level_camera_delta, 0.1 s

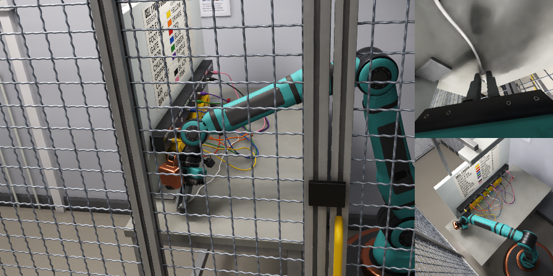R -162 875 1248, -27 89 -36, 80 0 -60, 13. Camera 901, -4 47 88, 100 9 0

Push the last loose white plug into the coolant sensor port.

R523470512499503500487
